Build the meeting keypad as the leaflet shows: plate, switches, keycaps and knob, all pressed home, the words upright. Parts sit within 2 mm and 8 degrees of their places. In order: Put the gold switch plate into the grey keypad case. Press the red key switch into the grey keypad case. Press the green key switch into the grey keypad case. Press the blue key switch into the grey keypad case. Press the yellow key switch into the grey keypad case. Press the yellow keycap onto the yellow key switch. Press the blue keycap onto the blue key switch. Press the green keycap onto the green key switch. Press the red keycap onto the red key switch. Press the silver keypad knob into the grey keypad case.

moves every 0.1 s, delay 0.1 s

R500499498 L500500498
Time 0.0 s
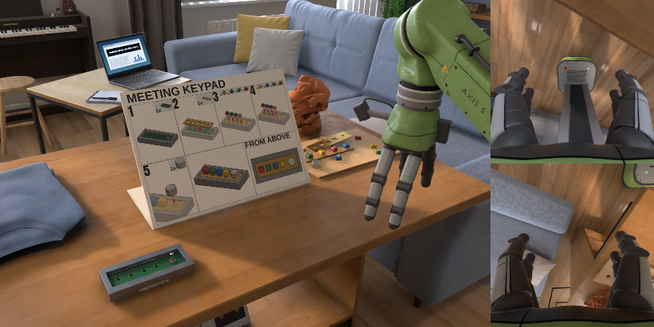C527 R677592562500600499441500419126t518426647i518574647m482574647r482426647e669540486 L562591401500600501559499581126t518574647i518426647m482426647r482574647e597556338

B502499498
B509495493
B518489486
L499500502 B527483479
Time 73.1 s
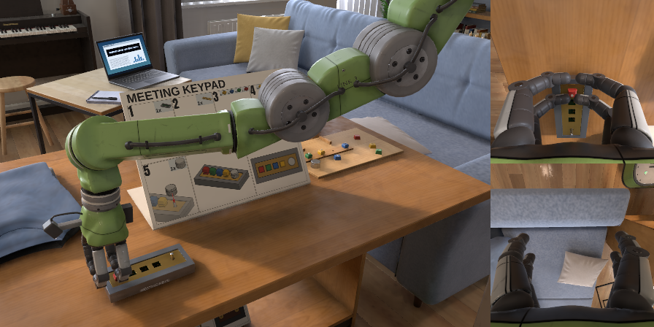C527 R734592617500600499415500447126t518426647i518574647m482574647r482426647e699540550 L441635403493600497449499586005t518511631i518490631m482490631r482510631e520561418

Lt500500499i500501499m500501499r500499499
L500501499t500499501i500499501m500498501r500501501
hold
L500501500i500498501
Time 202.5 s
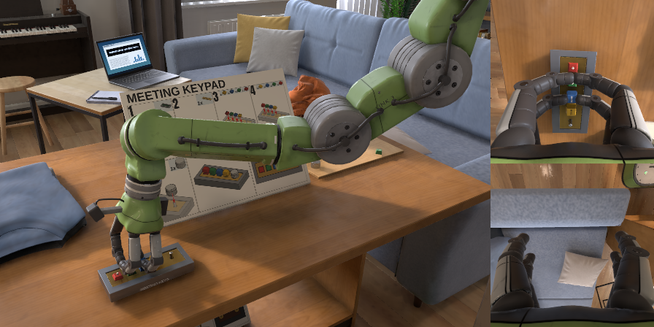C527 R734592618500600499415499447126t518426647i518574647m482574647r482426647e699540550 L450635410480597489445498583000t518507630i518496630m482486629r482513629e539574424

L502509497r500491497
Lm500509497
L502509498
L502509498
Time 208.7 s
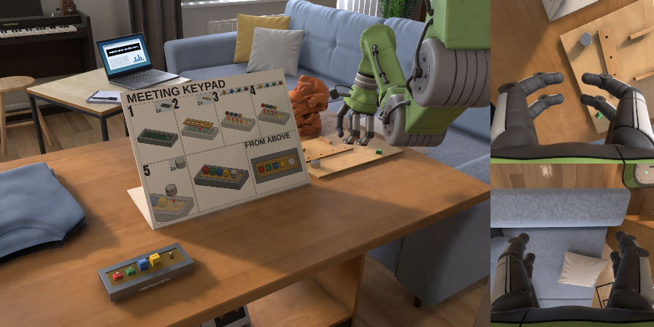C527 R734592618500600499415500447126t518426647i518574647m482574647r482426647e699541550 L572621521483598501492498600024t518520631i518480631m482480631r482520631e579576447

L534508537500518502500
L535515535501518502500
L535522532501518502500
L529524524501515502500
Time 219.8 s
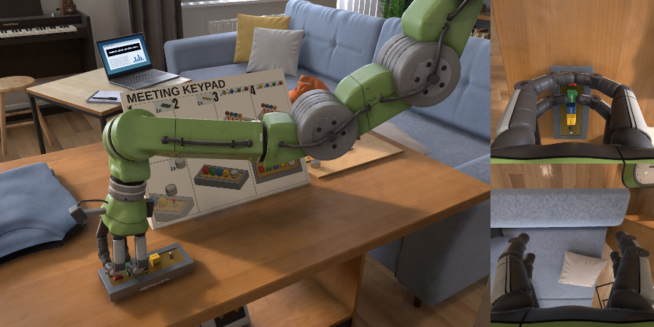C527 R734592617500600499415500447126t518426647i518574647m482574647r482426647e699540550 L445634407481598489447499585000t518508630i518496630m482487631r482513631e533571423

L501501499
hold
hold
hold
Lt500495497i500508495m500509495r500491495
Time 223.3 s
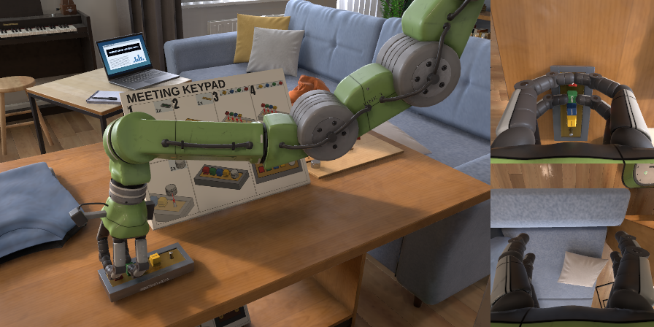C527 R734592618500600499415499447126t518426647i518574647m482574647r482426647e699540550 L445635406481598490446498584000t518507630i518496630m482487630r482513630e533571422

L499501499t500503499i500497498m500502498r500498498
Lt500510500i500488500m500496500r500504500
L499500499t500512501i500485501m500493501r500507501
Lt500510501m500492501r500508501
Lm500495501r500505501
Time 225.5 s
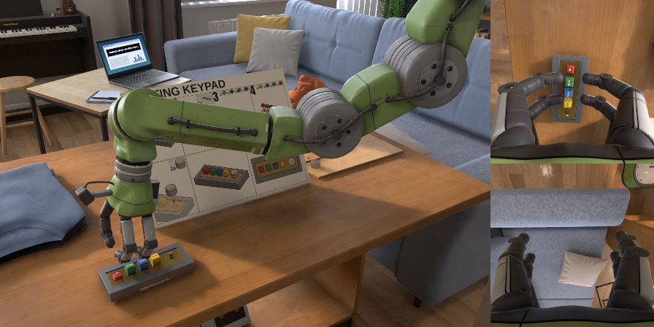C527 R734592617500600499415500447126t518426647i518574647m482574647r482426647e699540550 L450625412482598489439498579024t518520631i518480631m482480630r482520630e538571426

L531491531503485498500
L532495532503484498500
L533496533502484498500
L534496535502484497500
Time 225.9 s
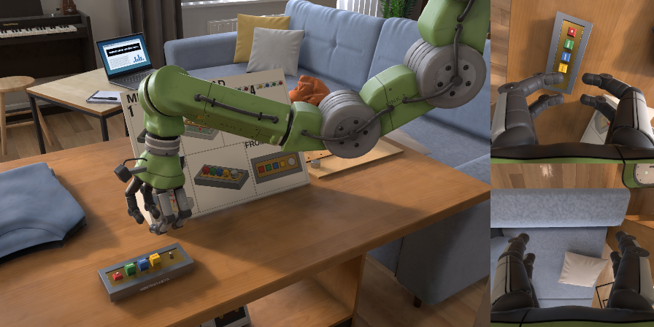C527 R734592618500600499415500447126t518426647i518574647m482574647r482426647e699540550 L463621426486598489423496563024t518520631i518480631m482480630r482520630e548574430

L536497534502484497500
L536499533503484498500
L536501532503484498500
L536503532503484497500
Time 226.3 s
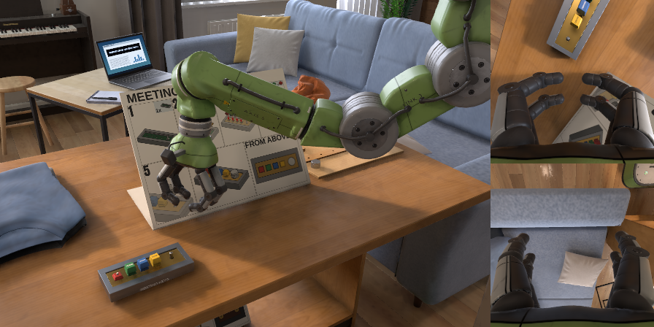C527 R734592618500600499415500447126t518426647i518574647m482574647r482426647e699540550 L478620441490599489410496544024t518520631i518480631m482480630r482520630e558576433

L537504533502484497500
L537502533502486498500
L536500532502488498500
L536499531502490498500
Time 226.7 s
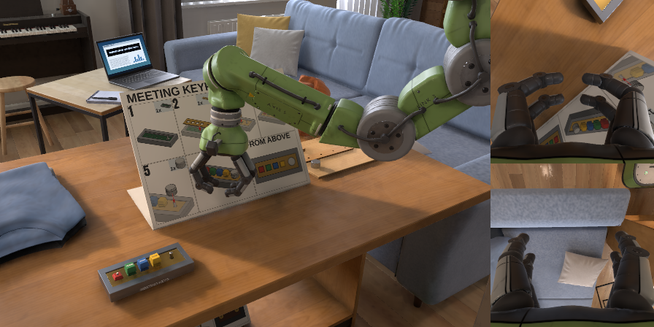C527 R734592618500600499415500447126t518426647i518574647m482574647r482426647e699540550 L493621455494599490403497524024t518520631i518480631m482480630r482520630e566577433

L536498530502490498500
L537498527502490498500
L538499526502490498500
L539501526502490498500
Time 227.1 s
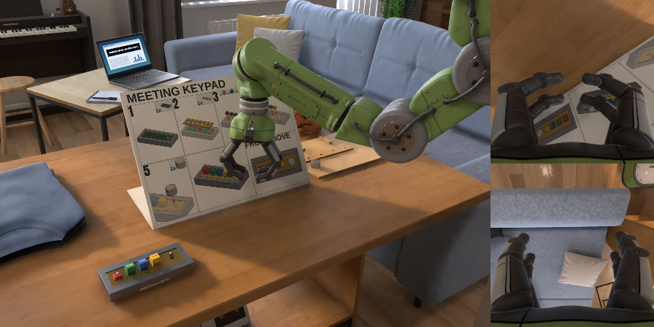C527 R734592618500600499415500447126t518426647i518574647m482574647r482426647e699540550 L508620468497600492401498510024t518520631i518480631m482480630r482520630e573578432

L539502527502490499500e511499495
L541502527502489499500
Re500499500 L543503526501488498500e507496495
Re500502500 L542502526500486498500e504494497
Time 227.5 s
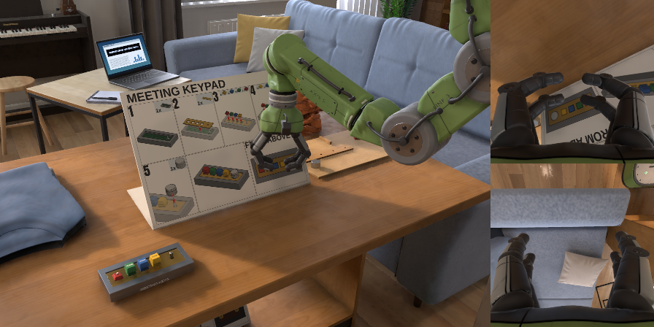C527 R734592618500600499415500447126t518426647i518574647m482574647r482426647e699540550 L525620480499600493400498494024t518520631i518480631m482480630r482520630e577577430

L541501525500485498500e501493500
Re500499500 L540500526500484498500e499494503
L539499527500484498500
Re500500501 L538499527500484498500e497496510
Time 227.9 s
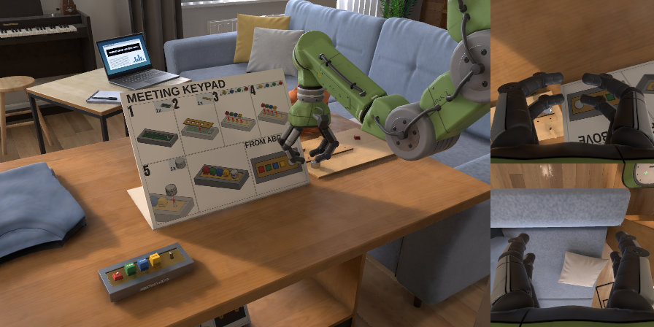C527 R734592618500600499415500447126t518426647i518574647m482574647r482426647e699540550 L542621492502600492404499473024t518520631i518480630m482480630r482520630e577575431

L537497527500484498500
L535498528500483498500e497496516
L533498529500482498500
L531500528500482498500
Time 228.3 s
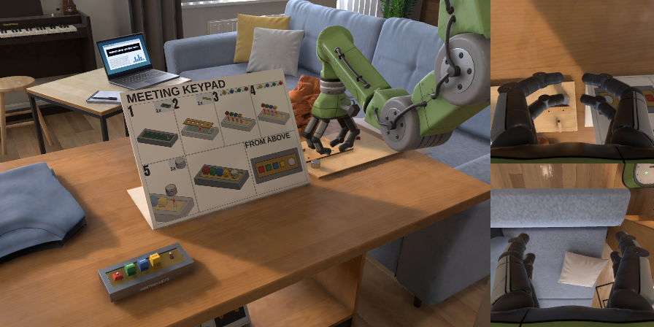C527 R734592618500600499415500447126t518426647i518574647m482574647r482426647e699540550 L557620504505600492413500451024t518520631i518480630m482480630r482520630e576573438

L530502527500482498500
L530502526500482498500
L530502526500482498500
L529501526500482498500
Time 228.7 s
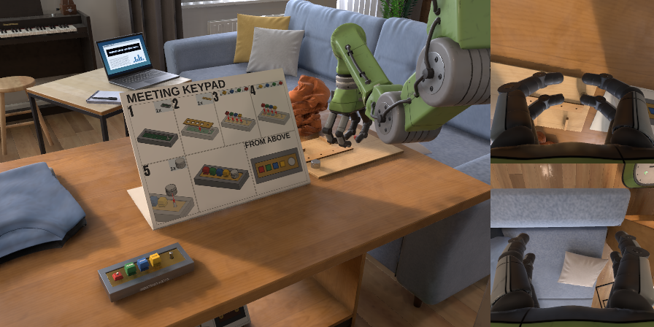C527 R734592618500600499415500447126t518426647i518574647m482574647r482426647e698540550 L570621516509599492429501430024t518520631i518480630m482480630r482520630e576576447

L528500528500481498500
L527500531500481498500
L527500533500482498500
L524502537500482499500
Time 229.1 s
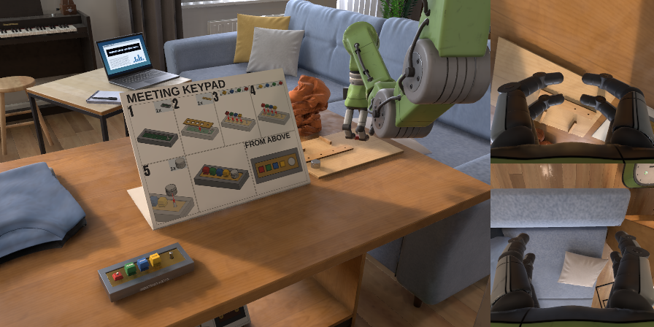C527 R734592618500600499415500447126t518426647i518574647m482574647r482426647e698540550 L582621529512599494450501414024t518520631i518480630m482480630r482520630e577577459

L520504540501482499500
L516508545501482498500
L514511549501482498500
L510513549500482499500
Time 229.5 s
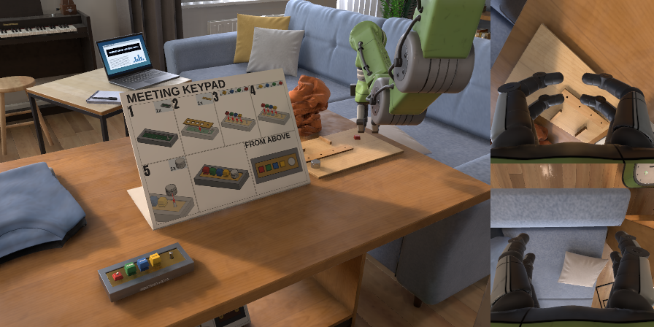C527 R734592618500600499415500447126t518426647i518574647m482574647r482426647e698540550 L590625547515599496473500404024t518520631i518480630m482480630r482520630e579574475

L507514546501482499500
L505516537501485499500
L503516526502489499500
L501516515502493499500
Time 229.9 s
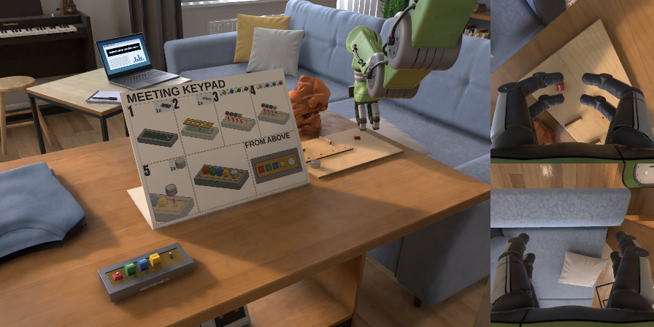C527 R734592618500600499415500447126t518426647i518574647m482574647r482426647e698541550 L593631565517599498496498400024t518520631i518480630m482480630r482520630e580565489

L500514508
L500508503
hold
hold
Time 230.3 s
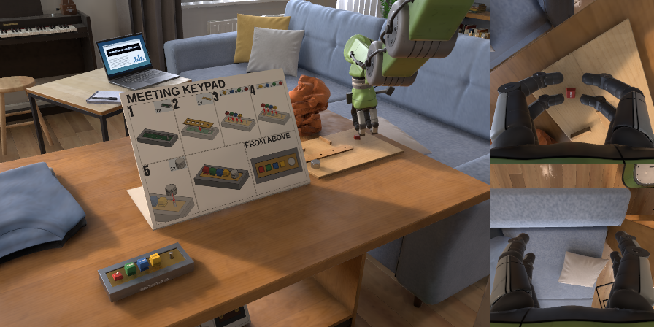C527 R734592618500600499415500447126t518426647i518574647m482574647r482426647e699540550 L593636568517598499500499400024t518520631i518480630m482480630r482520630e580563491

hold
hold
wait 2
L499498498
hold
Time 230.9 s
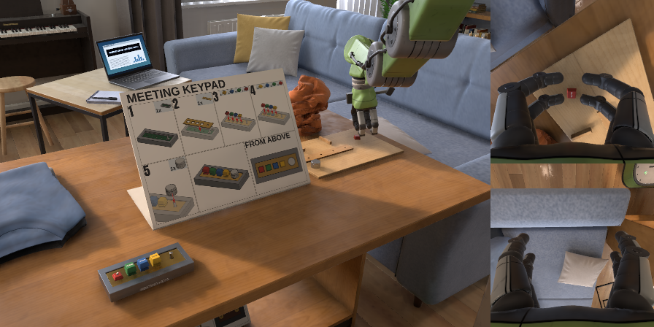C527 R734592618500600499415499447126t518426647i518574647m482574647r482426647e699540550 L593636568517598500500500400024t518520631i518480630m482480630r482520630e580563491

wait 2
L499499498
L498500499
L498501499
L498502499
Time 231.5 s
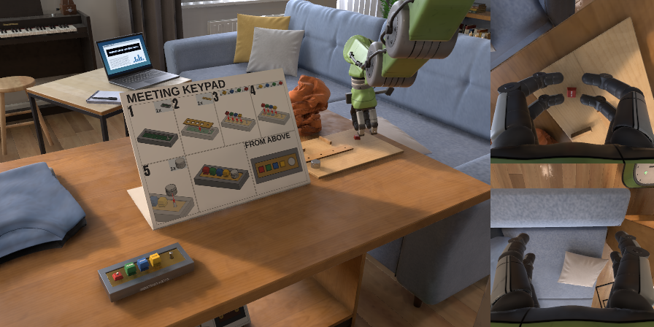C527 R734592618500600499415499447126t518426647i518574647m482574647r482426647e699540550 L592636568517598500500500400024t518520631i518480630m482480630r482520630e580563491

L498502499
L499503499
L499504498
L499504498
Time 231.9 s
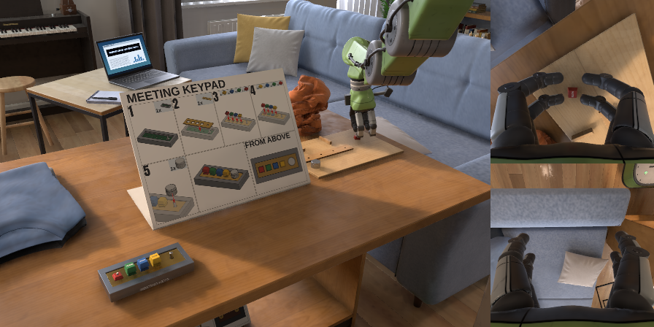C527 R734592618500600499415499447126t518426647i518574647m482574647r482426647e698540550 L592638569517598500500500400024t518520631i518480630m482480630r482520630e579563492

L499503498
L499503498
hold
L500501498
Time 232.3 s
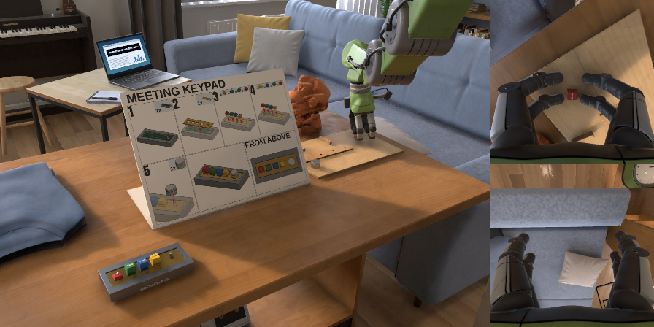C527 R734592618500600499415499447126t518426647i518574647m482574647r482426647e698540550 L592640569517598500500500400024t518520631i518480630m482480630r482520630e579563492

L500500499
hold
hold
hold
L500499497t500495500i500505500m500505500r500495500
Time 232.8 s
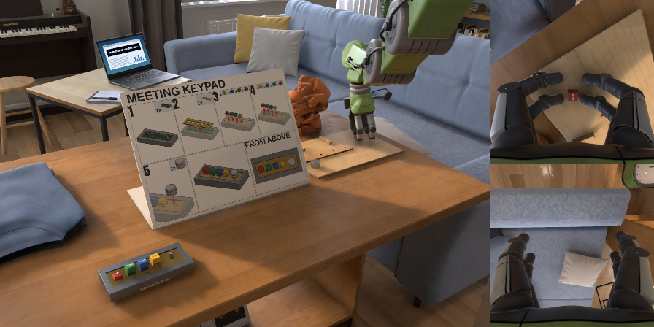C527 R734592618500600499415499447126t518426647i518574647m482574647r482426647e699540550 L592640569517598500500500400024t518520631i518480630m482480630r482520630e579562492

L501499497
Lt500495500i500505500
Lt500497500i500505500m500505500r500495500
Lt500497500i500505500m500505500r500495500
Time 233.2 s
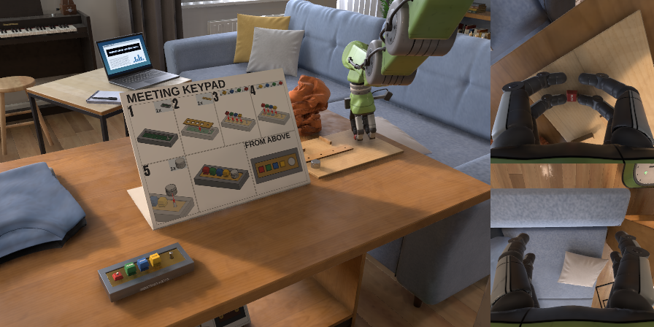C527 R734592618500600499415499447126t518426647i518574647m482574647r482426647e699540550 L592640568517598500500500400013t518515631i518486631m482485630r482515630e579563492

Lt500497500i500505500m500505500r500495500
Lt500497500i500505500m500499500r500501500
Lt500496500i500505500m500499500r500501500
Lt500496500i500505500
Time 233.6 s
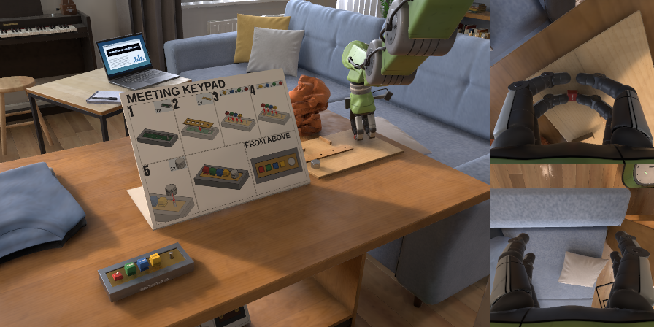C527 R734592618500600499415499447126t518426647i518574647m482574647r482426647e698540550 L592640568517598500500500400004t518511631i518491631m482486631r482515631e579563492

Lt500496500i500505500
Lt500496500i500503500
Lt500496500
Lt500500499i500502499m500502499r500498499
Lt500499497i500505496m500506497r500495497
Lt500498496i500507495m500507496r500493496
hold
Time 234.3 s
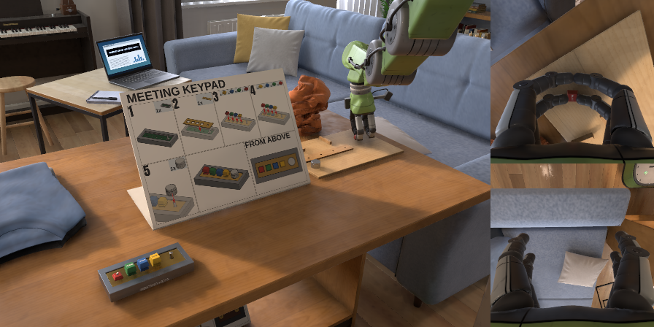C527 R734592618500600499415499447126t518426647i518574647m482574647r482426647e699540550 L592640568517598500500500400000t518508629i518496630m482487630r482514630e579563492

Lt500497498i500506497
Lt500497499e500502501
hold
hold
L500492498
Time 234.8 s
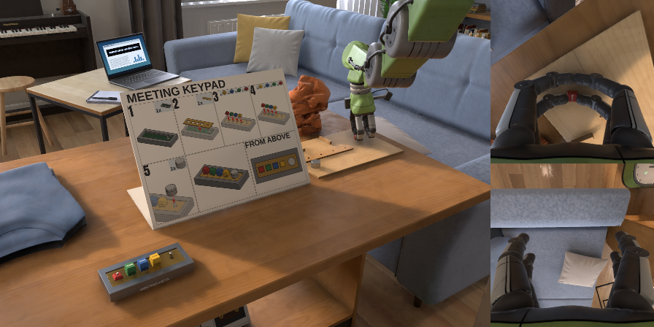C527 R734592618500600499415500447126t518426647i518574647m482574647r482426647e699541550 L592640568517598500500500400000t518508630i518496630m482487630r482514630e579564491

L500483497
L500478493500503500500
L500478488500507500500
Re500497501 L499480481501512501500e500515487
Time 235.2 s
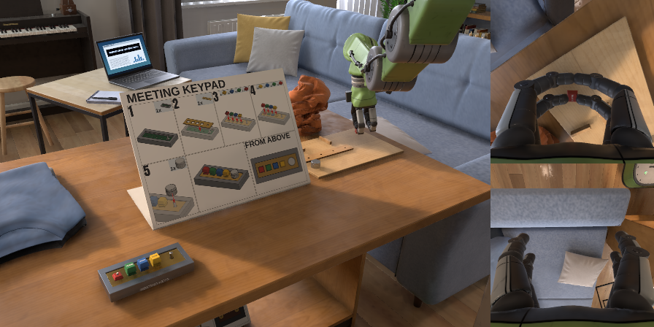C527 R734592618500600499415499447126t518426647i518574647m482574647r482426647e699541550 L592633566517598500496501400000t518508630i518496630m482487630r482514630e579566488

L497482474501517501500
L495484469500519501500
L493486466500520501500
L492488464500520501500
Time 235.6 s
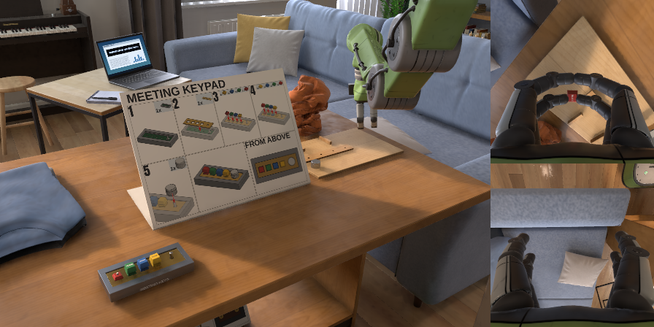C527 R734592618500600499415499447126t518426647i518574647m482574647r482426647e699541550 L591626555515599498470503405000t518508630i518496630m482487630r482514630e579575479

L490490463500520502500
L488493463500520502500
L486495462499519501500
L484497463499519501500
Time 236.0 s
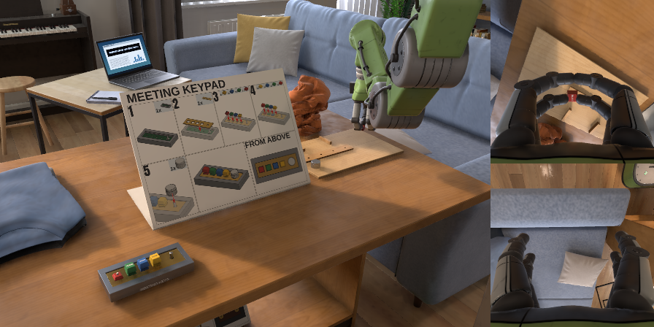C527 R734592618500600499415499447126t518426647i518574647m482574647r482426647e699541550 L586622539512599495445503417000t518508630i518496630m482487630r482514630e578580467

Re501498501 L482499466500520502500e496500474
L480500468500520502500
Re500499500 L479499469500520502500e496491475
L479499471500520501500
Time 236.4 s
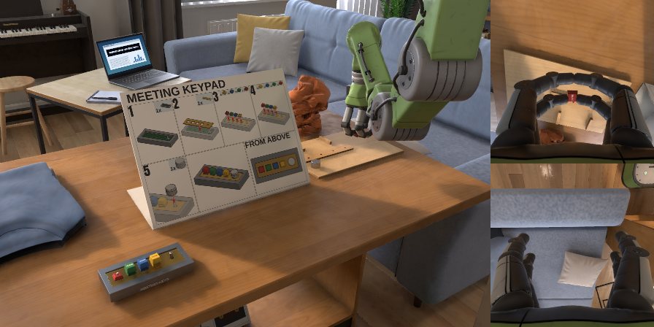C527 R734592618500600499415499447126t518426647i518574647m482574647r482426647e699541550 L578622526509599494424502436000t518508630i518496630m482487630r482514630e577580455

L479500472500519501500
L478500474500519502500
L477501475500519502500
L475501475500519502500
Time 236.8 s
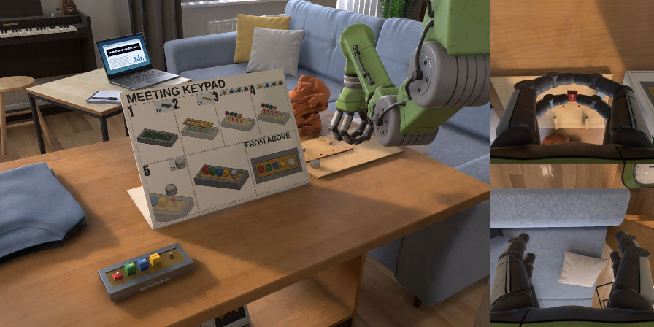C527 R734592618500600499415499447126t518426647i518574647m482574647r482426647e699541550 L569622515505600493409501459000t518508630i518496630m482487630r482514630e576578445

L473500475501519501500
L471499474501520501500
L469500472500520502500
L468500470500516502500
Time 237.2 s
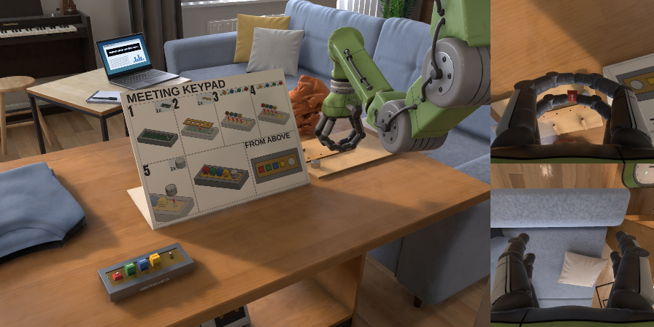C527 R734592618500600499415499447126t518426647i518574647m482574647r482426647e699541550 L557622504501600493401500487000t518508630i518496630m482487630r482514630e576577436

L468499470500510501500
L464498471500505501500
L459499472
L455500471
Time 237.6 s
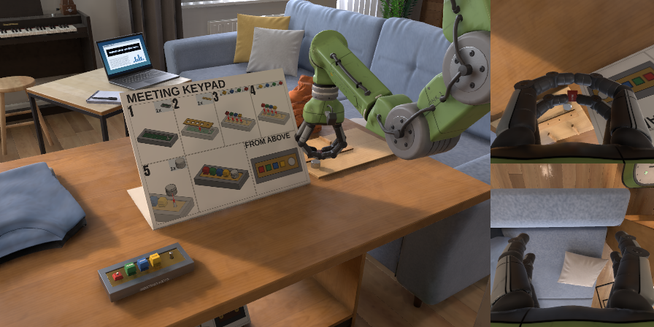C527 R734592618500600499415499447126t518426647i518574647m482574647r482426647e699540550 L542621492500600494400500497000t518508630i518496630m482487630r482514630e578575429

L452500469
Re501499500 L452499469499501501500e497490502
L452498468499504501500
L454498468499508502500
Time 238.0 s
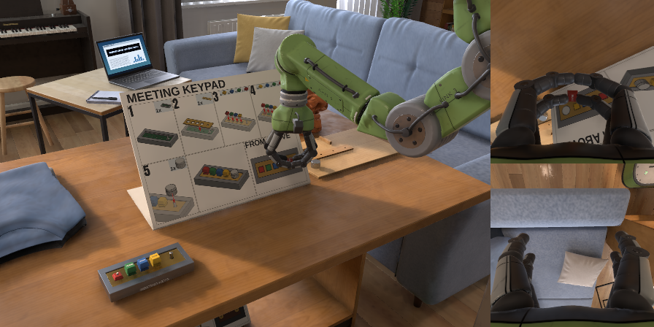C527 R734592618500600499415499447126t518426647i518574647m482574647r482426647e699540550 L523621479500600493400500499000t518508630i518496630m482487630r482514630e577572430

L455500468499512502500
L457501467498513502500
L458499466498513502500m500506497
L459498466498513502500
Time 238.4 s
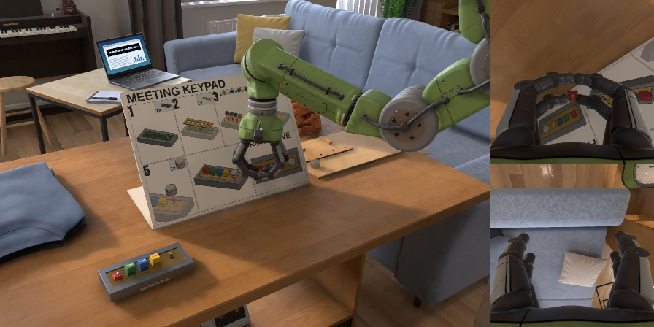C527 R734592618500600499415499447126t518426647i518574647m482574647r482426647e699540550 L505621465498600492402499518000t518508630i518496630m482487630r482514630e572571432

L459499466498514501500
L459500466498514501500
L460500465498514502500
L461500465498514502500
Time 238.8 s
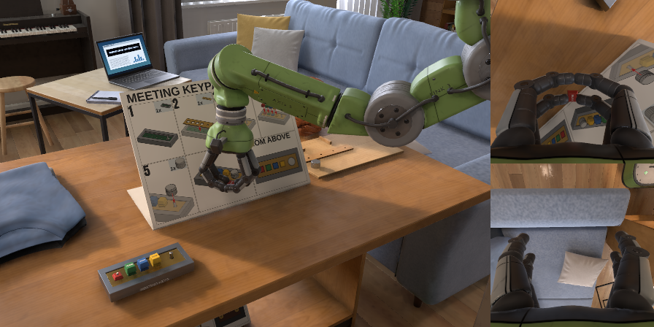C527 R734592618500600499415499447126t518426647i518574647m482574647r482426647e699540550 L489621451495599491407499537000t518508630i518496630m482487630r482514630e564569433

L460500465499515502500
L460501465499515502500
L459502464498515502500
L458503463498515502500
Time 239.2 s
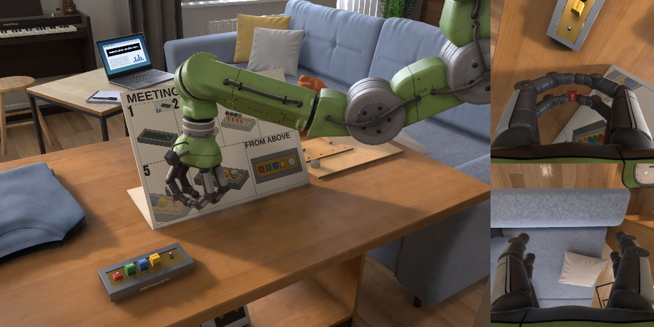C527 R734592618500600499415499447126t518426647i518574647m482574647r482426647e699540550 L473621436492599490418499557000t518508630i518496630m482487630r482514630e553568432

L458504462498515502500
L460506461498515502500
L462507461499515502500
L463509462499515502500
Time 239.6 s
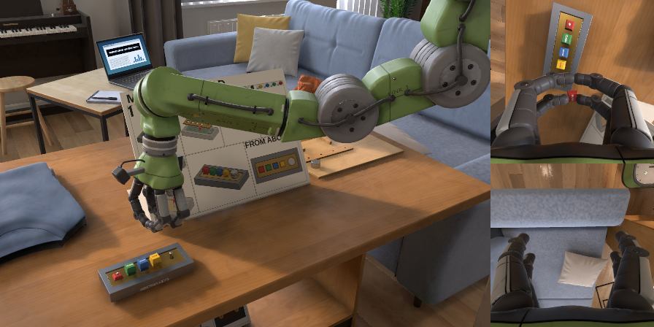C527 R734592618500600499415499447126t518426647i518574647m482574647r482426647e699540550 L456624420489599491432499573000t518508630i518496630m482487630r482514630e540565428

L464511463498515502500
L469514468499512502500
L475516474499507502500
L482516481500503501500
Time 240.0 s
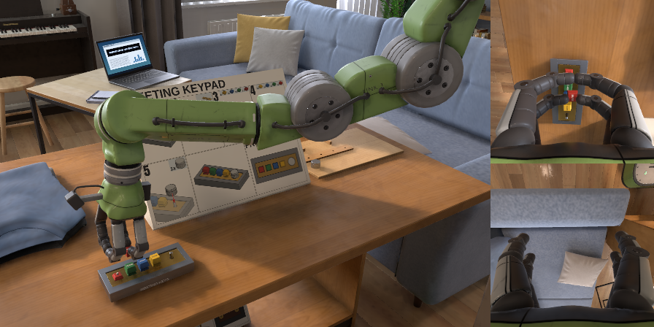C527 R734592617500600499415499447126t518426647i518574647m482574647r482426647e699540550 L444630407486599491446500584000t518508630i518496630m482488630r482514630e528562422

L488513487
L493508492
hold
L500500499
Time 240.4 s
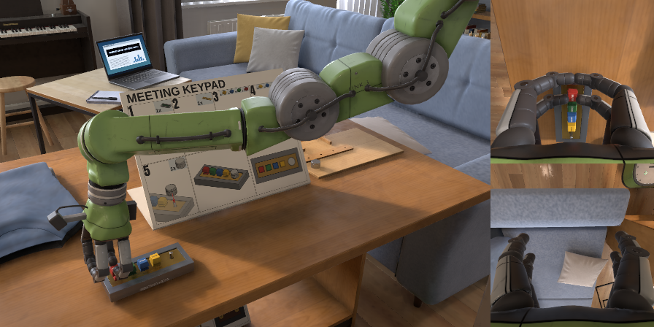C527 R734592617500600499415500447126t518426647i518574647m482574647r482426647e699540550 L440634403486599491446500584000t518508630i518496630m482488630r482514630e524561420

hold
hold
hold
hold
L500501499
